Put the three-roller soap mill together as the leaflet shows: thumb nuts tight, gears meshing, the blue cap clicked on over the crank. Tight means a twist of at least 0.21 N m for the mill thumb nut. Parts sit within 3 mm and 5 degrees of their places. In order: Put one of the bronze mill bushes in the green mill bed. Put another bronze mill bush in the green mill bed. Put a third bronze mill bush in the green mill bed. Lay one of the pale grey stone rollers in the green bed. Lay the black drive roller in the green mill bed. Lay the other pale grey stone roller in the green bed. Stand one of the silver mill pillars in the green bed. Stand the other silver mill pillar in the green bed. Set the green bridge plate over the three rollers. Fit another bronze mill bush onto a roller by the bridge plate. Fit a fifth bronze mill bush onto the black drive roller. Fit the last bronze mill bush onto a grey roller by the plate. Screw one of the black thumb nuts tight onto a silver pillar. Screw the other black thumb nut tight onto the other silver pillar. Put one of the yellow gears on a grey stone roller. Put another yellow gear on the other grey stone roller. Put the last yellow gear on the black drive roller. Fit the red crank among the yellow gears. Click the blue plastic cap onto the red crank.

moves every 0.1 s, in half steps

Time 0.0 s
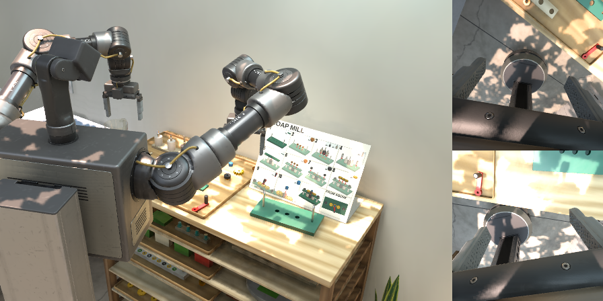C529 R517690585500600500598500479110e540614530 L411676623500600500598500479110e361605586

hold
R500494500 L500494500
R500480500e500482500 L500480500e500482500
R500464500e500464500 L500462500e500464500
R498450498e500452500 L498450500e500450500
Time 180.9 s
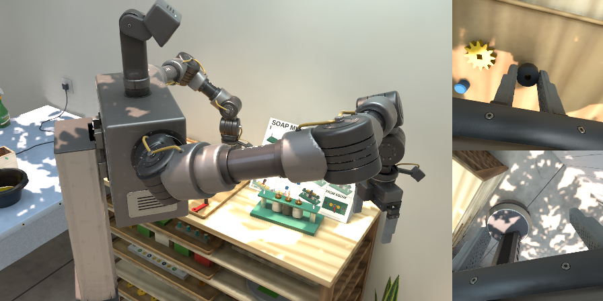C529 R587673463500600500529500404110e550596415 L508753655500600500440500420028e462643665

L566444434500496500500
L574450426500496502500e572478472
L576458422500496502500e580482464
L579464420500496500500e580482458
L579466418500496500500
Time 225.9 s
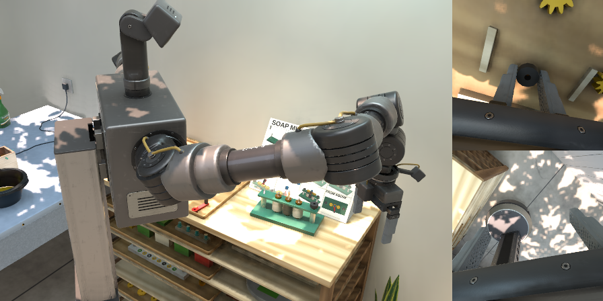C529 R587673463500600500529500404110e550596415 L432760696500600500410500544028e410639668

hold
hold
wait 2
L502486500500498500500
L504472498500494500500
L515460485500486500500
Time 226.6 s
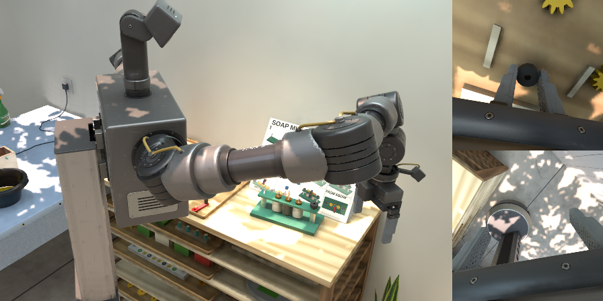C529 R587673463500600500529500404110e550596415 L433757696500600501409500541028e408638667

L530454470500476500500
L551452453500470500500
L567454442498466500500
L580458434498466500500
L586462433498468500500
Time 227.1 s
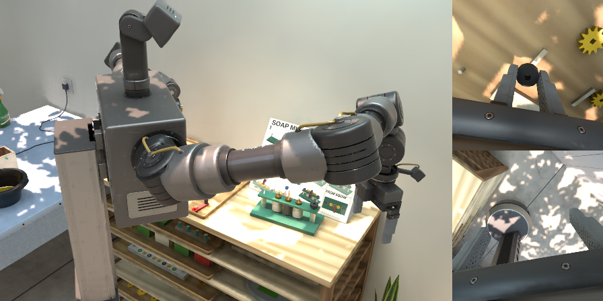C529 R587673463500600500529500404110e550596415 L448745682500600501401500515028e403635666

L588468431500470502500
L588470431500470502500
L586474429500470500500
L582476428498470500500
L580478426498470500500
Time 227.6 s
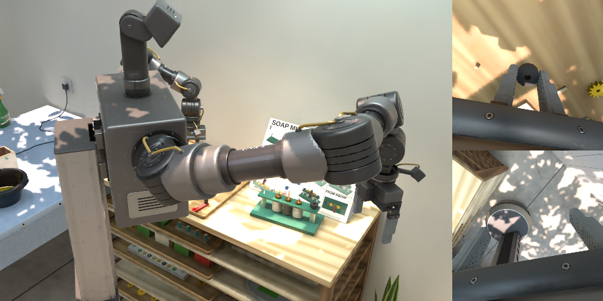C529 R587673463500600500529500404110e550596415 L470738664500600500401500488028e417636669

L582478426500470500500
L586478425500470500500
L584480427498472500500
L586480425498470500500
L584482425500470500500
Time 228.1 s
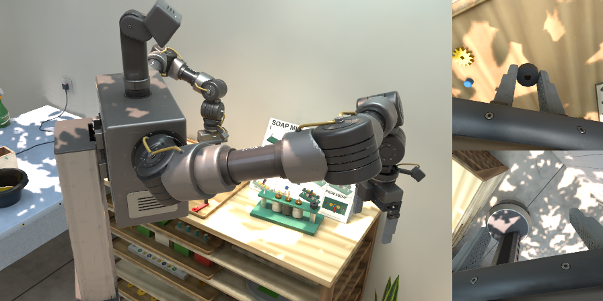C529 R587673463500600500529500404110e550596415 L492733645500600500407500463028e440637670

L582484422500470500500
L582484422500472500500
L584486425500470500500e610496468
L586490427500470500500e612484460
L586494429500468500500e611484452
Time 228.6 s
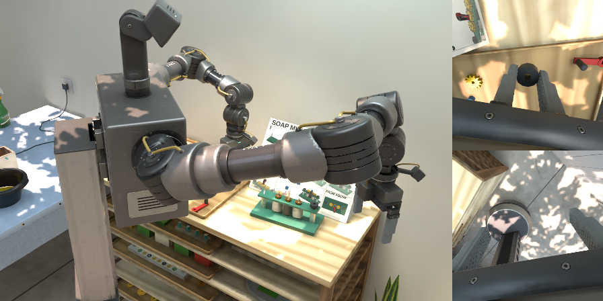C529 R587673463500600500529500404110e550596415 L513730626500600500420500440028e469637663

L586494429500468500500e599494449
L586496427500466498500e597498441
L584498427500464498500e590496439
L580500430500462500500e582502436
L569506440498462500500e565510444
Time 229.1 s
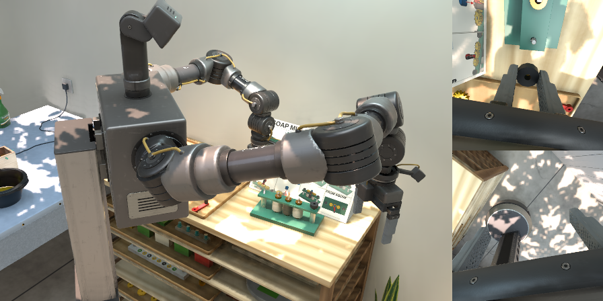C529 R587673463500600500529500404110e550597415 L535729608499600500443500418028e493636647

L544522462500472500500e540520460
L519536485500486498500e519524479
L504532498500494498500
L500520504
L500506502
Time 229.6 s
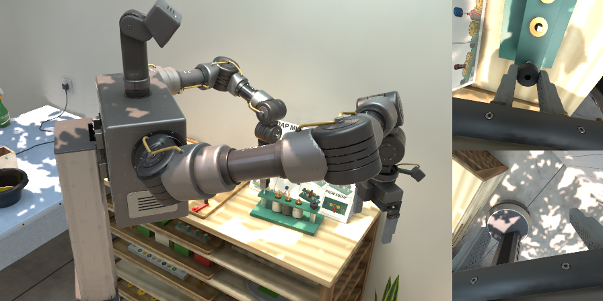C529 R587673463500600500529500404110e550596415 L539735605500600500452500412028e499640642

hold
hold
hold
hold
L498502502
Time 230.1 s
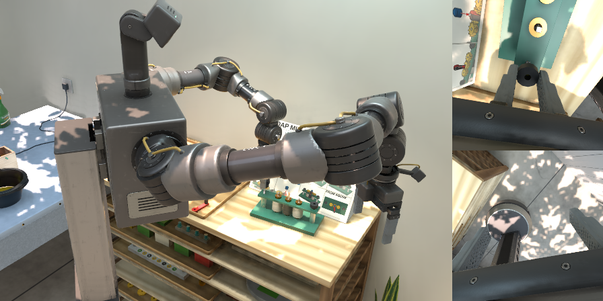C529 R587673463500600500529500404110e550596415 L539736604500600500452500412028e499641641

L498504500
L498506498
L500506496
L500506496
L500508498
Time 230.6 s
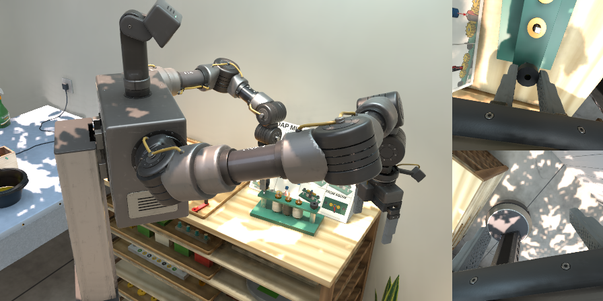C529 R587673463500600500529500404110e550596415 L539737604500600500452500412028e499642641

L498506500
L498504500
L500502500
L500502500
L500502502
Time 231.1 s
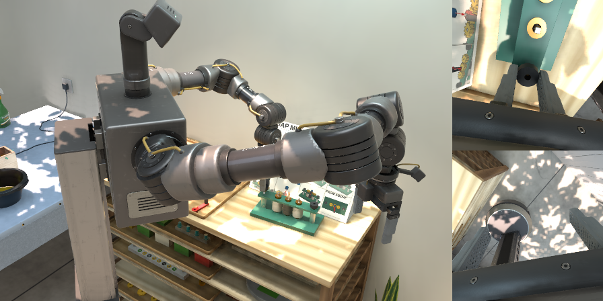C529 R587673463500600500529500404110e550596415 L539738604500600500452500412028e499642641

L500502500
L500504500
L500506500
L498510500
L498510500
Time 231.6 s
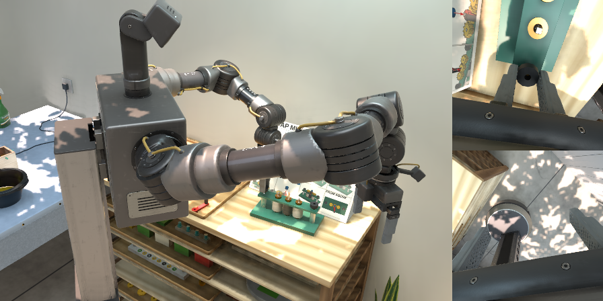C529 R587673463500600500529500404110e550596415 L539740604500600500452500412028e499643641

L500506500
L500504500
hold
hold
L498500500500544500500
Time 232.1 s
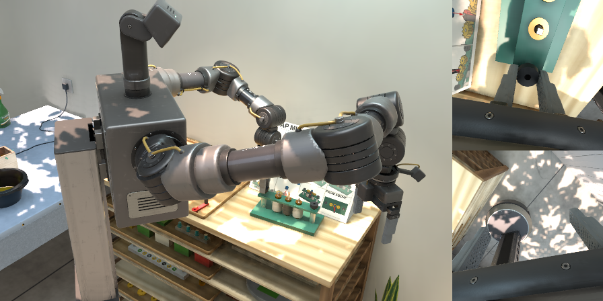C529 R587673463500600500529500404110e550596415 L539740604500600500450500413027e499644641

L500500500500586500500
L500500500500606500500e508480494
L500500500500608500500
L500500500500608500500
L500500500500610500500e513478491
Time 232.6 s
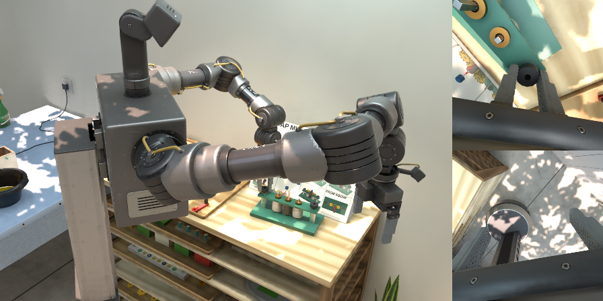C529 R587673463500600500529500404110e550596415 L539741604500600500401500489027e501640640

L500500500500610500500
L500500500500608500500
L500500500500608500500
L500500500500606500500
L500500498500608500500
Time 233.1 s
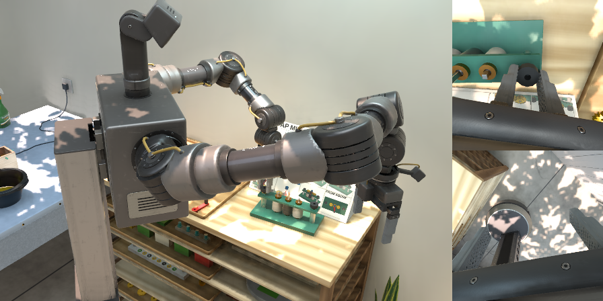C529 R587673463500600500529500404110e550596415 L539741604500600500434500575027e503635638

Re500500500 L500500498500608500500e504494496
L500500498500608500500e500504500
L500500498500610500500
Re500498500 L500500498500610500500e502498498
L500500498500608500500e500504500
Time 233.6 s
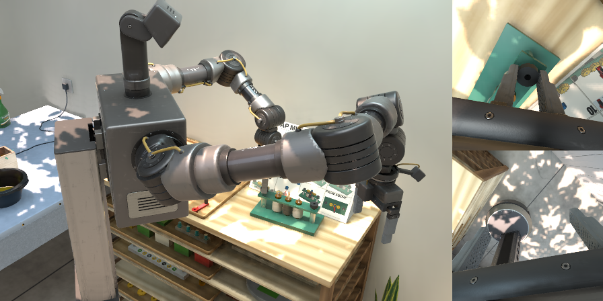C529 R587673463500600500529500404110e550596415 L539741604500600500524500597027e504634637

L500500498500608500500
L500500498500608500500e500504500
L500500498500608500500
L500500498498608500500e498502502
L498500498500608500500e498504502
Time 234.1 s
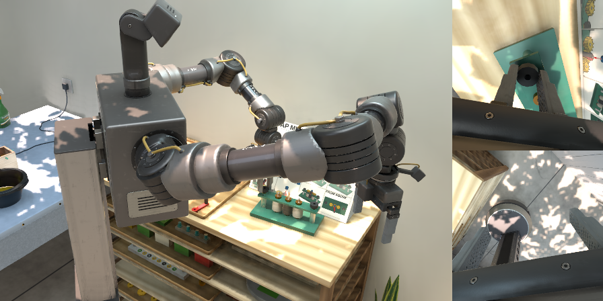C529 R587673463500600500529500404110e550596415 L539741604500600500593500536027e504634637

L498500498500608500500
L498500498500608500500
L498500498500604500500
L498500498500582500500
L498500498498558500500
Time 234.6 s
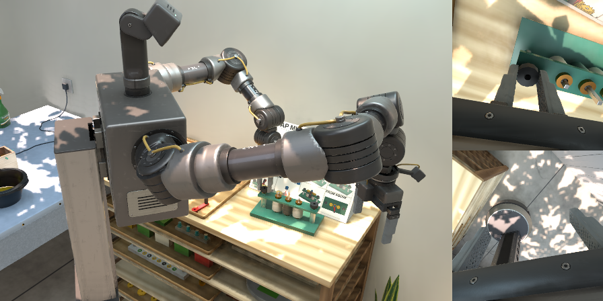C529 R587673463500600500529500404110e550596415 L539741604501600500589500454027e505631636

L498500498498530502500
L498500498500510502500
L498500498500502500500
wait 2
L500500500
hold
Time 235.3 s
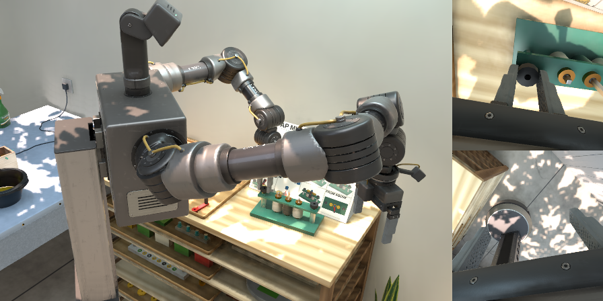C529 R587673463500600500529500404110e550596415 L539741604500600500584500446027e505630636

hold
hold
L500500500500500500514
L500500498500500500511
hold
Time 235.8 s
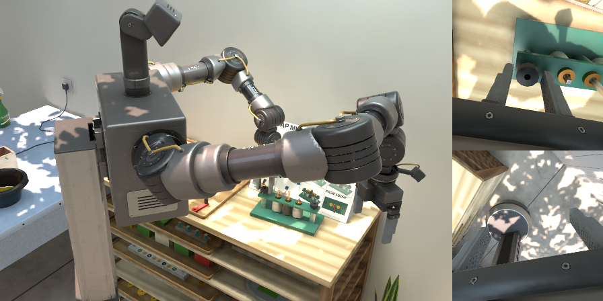C529 R587673463500600500529500404110e550596415 L539741604500600500584500446038e505631635

hold
L500500500500484500500
L500500502500444500500
L498500502500408500500
L498500502500392500500
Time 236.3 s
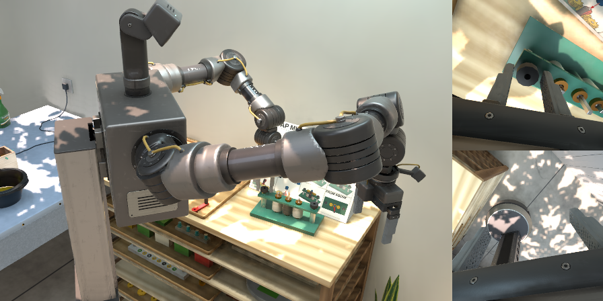C529 R587673463500600500529500404110e550596415 L539741604500600500599500488038e504633637

L498500500500390500500
L500500500500390500500
L500500500500390500500
L500500500500390500500e494516506
L500500500500390500500
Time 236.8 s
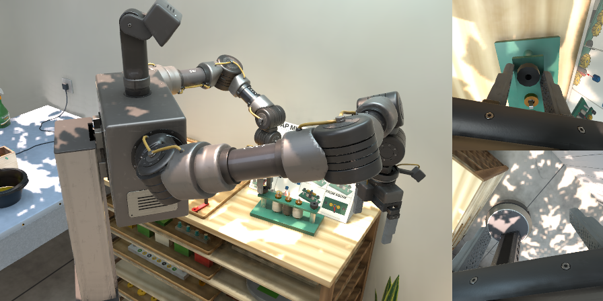C529 R587673463500600500529500404110e550596415 L539741604500600500566500575038e501638639

L500500500500390500500
L500500500500390500500
L500500500500390500500
L498502500500390500500
L500500500500390500500
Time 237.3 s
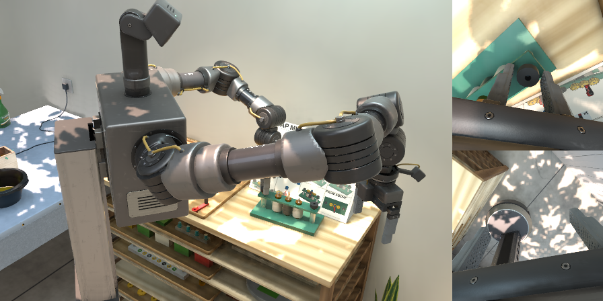C529 R587673463500600500529500404110e550596415 L539741604500600500474500597038e499644641

L500500500500390500500e496512502
L500500500500392500500
L500500500500392500500
L500500500500390500500e500506498
L500500500500388500500
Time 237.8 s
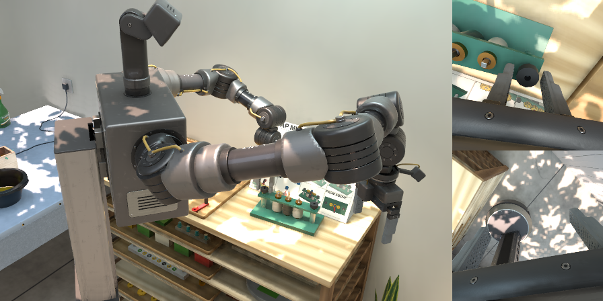C529 R587673463500600500529500404110e550596415 L539741604500600500405500532038e498647641

L500500500500392500500e502502498
L498500500500392502500e504494498
L500498500500390500500
L500498500500390500500e500500500
L500500500500390500500e502498498
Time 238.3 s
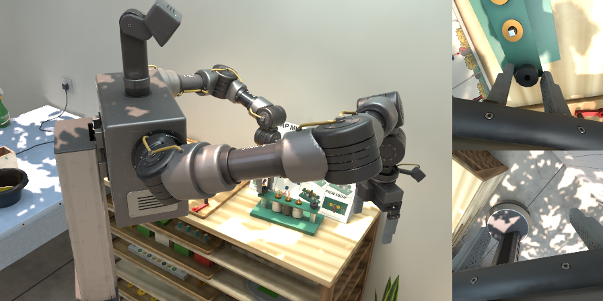C529 R587673463500600500529500404110e550596415 L539741604500600500420500440038e498648641

L500500500500390500500
L498500500500390500500e500498500
L498500500500400500500e502492500
L500498500500424500500
L500500500500452500500
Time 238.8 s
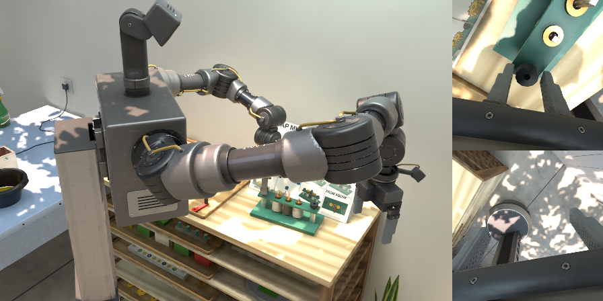C529 R587673463500600500529500404110e550596415 L539741604500600500490500401038e498647641

L500500502500478500500
hold
hold
L500500500500500500480
hold
hold
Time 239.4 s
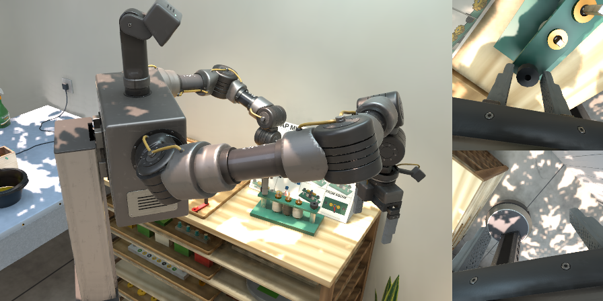C529 R587673463500600500529500404110e550596415 L539741604500600500496500400031e498648641

hold
hold
hold
L500500500500516500500
L498500500500558500500
L498500500500594500500e506482498
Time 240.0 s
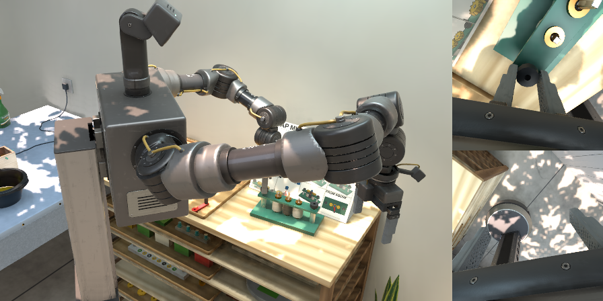C529 R587673463500600500529500404110e550596415 L539741604500600500479500402029e498647641

L498500500500610500500
L498500500500612500500
L498500500500612500500e510476495
L498500500500612500500
L498500500500612500500
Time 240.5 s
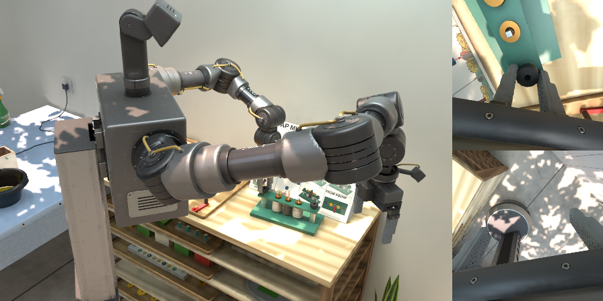C529 R587673463500600500529500404110e550596415 L539741604500600500407500463029e500641640

L498500500500612500500
L498500500500612500500
L498500498500612500500e511476491
L498500498500614500500
L498500498500614500500
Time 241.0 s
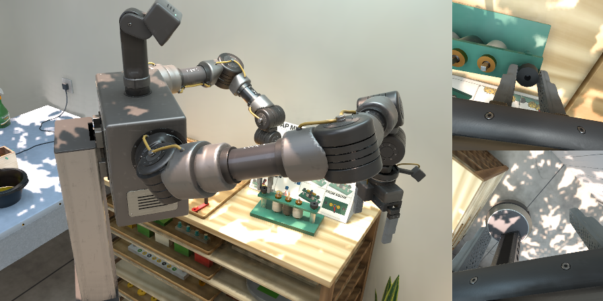C529 R587673463500600500529500404110e550596415 L539741604500600500419500558029e502636638

L498500498500612500500
L498500498500612500500e504496496
L498500498500612500500
L498500498500612500500e502500498
L498500498500612500500
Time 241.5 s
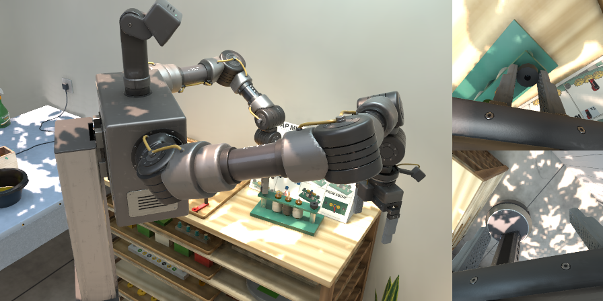C529 R587673463500600500529500404110e550596415 L539741604500600500505500600029e503634637

L498500500500612500500e498506502
L498500500500612500500
L500500500500612500500e498502500
Re500504500 L500500500500612500500e500502500
L500500500500612500500
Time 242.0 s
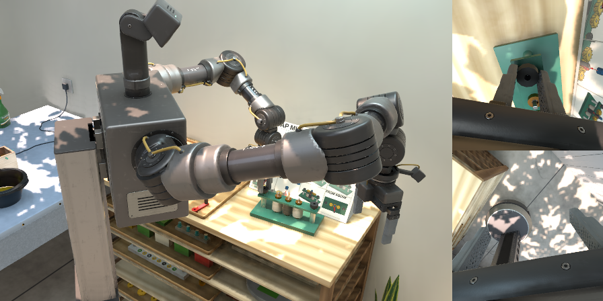C529 R587673463500600500529500404110e550596415 L539741604500600500586500550029e503634637

Re502500500 L500500500500612500500e498500502
L500498500500612500500
L500498498500612500500
L500498498500604500500
L500498498500578500500
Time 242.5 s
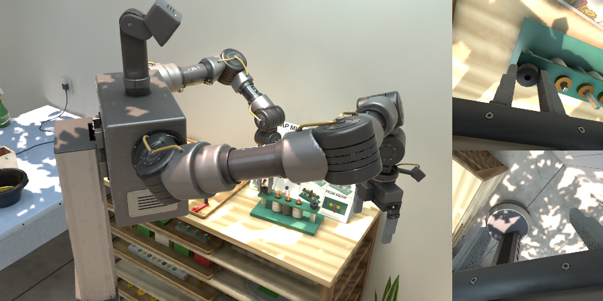C529 R587673463500600500529500404110e550596415 L539741604500600500590500457029e505632636

L500498498500548500500
L500498498500522500500
hold
hold
L500498498500500500514
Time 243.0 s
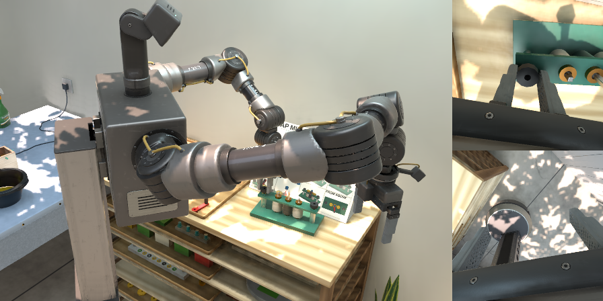C529 R587673463500600500529500404110e550596415 L539741604500600500578500438029e505631635

L500500498498500500509
hold
L500500500500500500500
L500500502500498500500
L500500502500464500500
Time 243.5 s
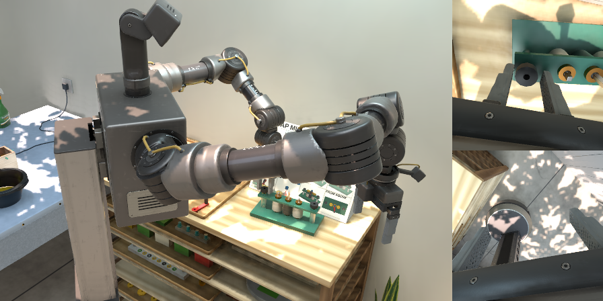C529 R587673463500600500529500404110e550596415 L539741604500600500580500440038e505631635

L498500500500422500500
L498500500500396500500
L498500500500388500500
L500500500500388500500
L500500502500388500500
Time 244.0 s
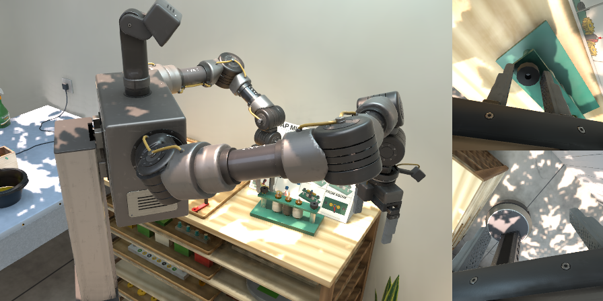C529 R587673463500600500529500404110e550596415 L539741604500600500596500528038e503636638

L500500502500388500500e494516506
L498500500500388500500
L500500498500388500500
L498500500500388500500
L500500500500386500500
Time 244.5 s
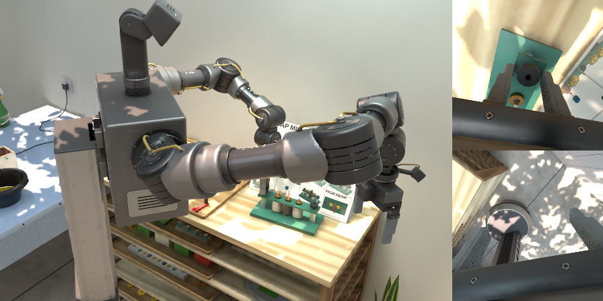C529 R587673463500600500529500404110e550596415 L539741604500600500528500596038e500641640

L500500500500388500500
L500500500500388502500
L500500500500388502500
L500502500500388500500e496514502
L500502500502388500500
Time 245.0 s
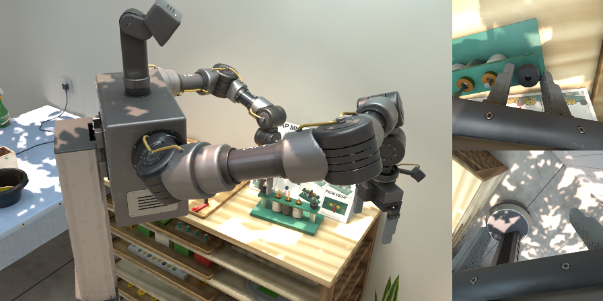C529 R587673463500600500529500404110e550596415 L539741604500600500435500576038e498647641

L500500500500388500500e498510500
L500500500500388500500e500500500
L498502500500386500500
L498500500500388500500e502500498
L498498500500388500500e500498500
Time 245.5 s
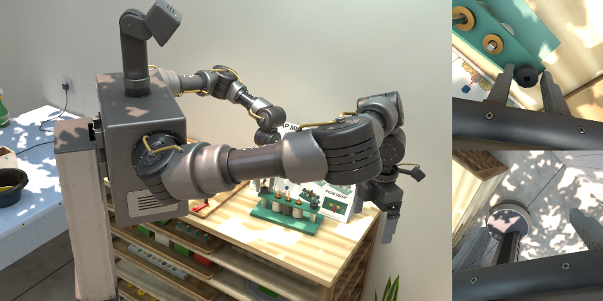C529 R587673463500600500529500404110e550596415 L539741604500600500401500486038e498648641

L500498500500386500500
L500500500500386500500e502500498
L500500500500388500500
L500498500500388500500e504494498
L498500500500388502500e502492500
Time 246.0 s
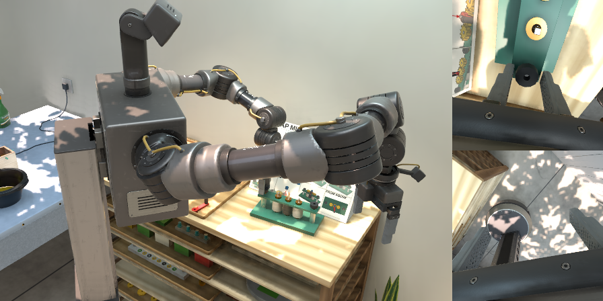C529 R587673463500600500529500404110e550596415 L539741604500600500458500409038e498648641

L500498500500388500500
L500500498500388500500
L500500500500410500500
L500498502500436500500
L498498500500466500500e498500502
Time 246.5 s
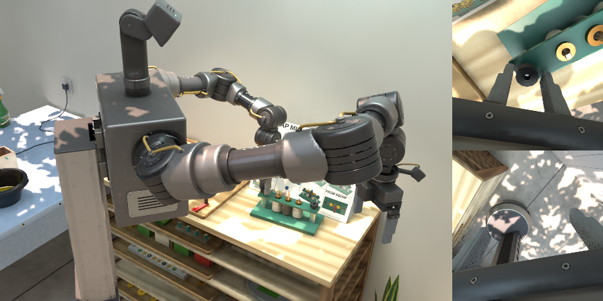C529 R587673463500600500529500404110e550596415 L539741604500600500534500406038e497650641

L498500500500486500500
hold
L500500500500500500480
L500500500
hold
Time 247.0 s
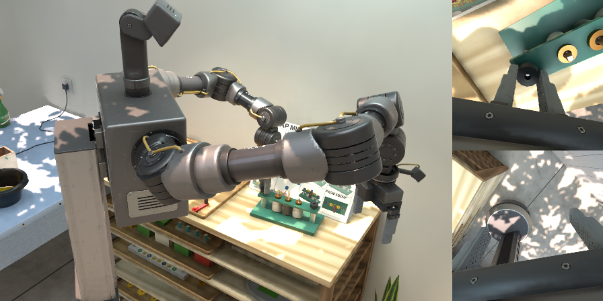C529 R587673463500600500529500404110e550596415 L539741604500600500537500407027e497650641

hold
L500500498500504500500
L500500498500536500500
L500500498500578500500
L500500498500606500500e506480498
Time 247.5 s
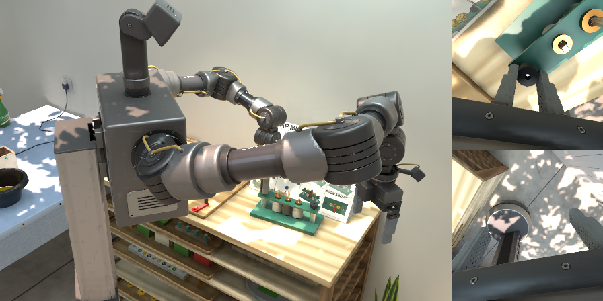C529 R587673463500600500529500404110e550596415 L539741604500600500502500400027e498649641

L500500498498612500500
L500500498500612500500
L500500498500612500500
L500500498500614500500e508480496
L500500498500614500500
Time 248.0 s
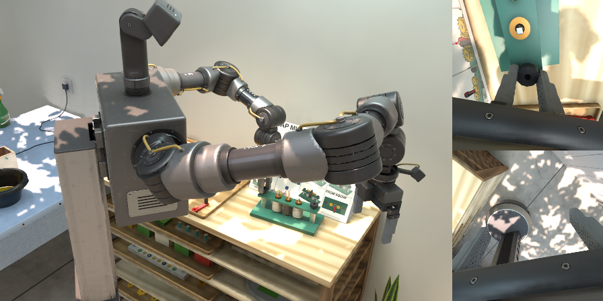C529 R587673463500600500529500404110e550596415 L539741604500600500417500445027e499644641

L500502498500612500500e510474495
L500502498500612500500
L500502498500612500500
L500502498500614500500
L500502498500614500500
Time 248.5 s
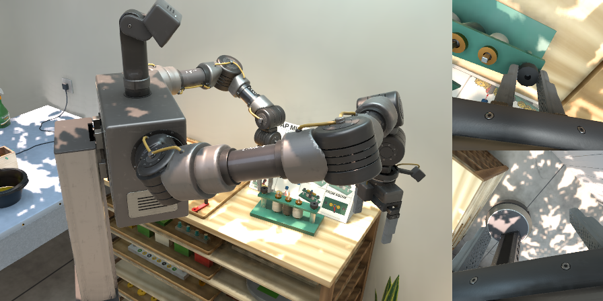C529 R587673463500600500529500404110e550597415 L539741604500600500408500540027e501639639

L500502498500614500500e515476487
L500502498500612500500
L498502498500614500500
L498502498500612500500e502500498
L498502498500612500500
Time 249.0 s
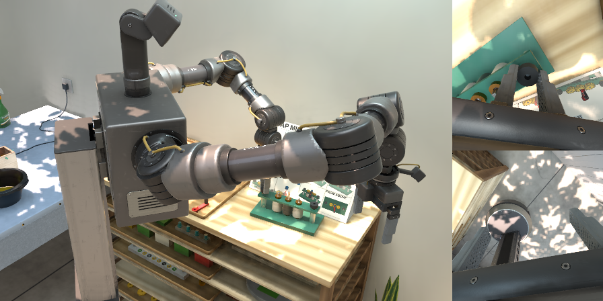C529 R587673463500600500529500404110e550596415 L539741604500600500484500599027e503634637

L498502498500612500500e502504498
L498502498500614500500
L498502498500614500500e498508502
L498502498500614500500
L498502500500612500500e498506502
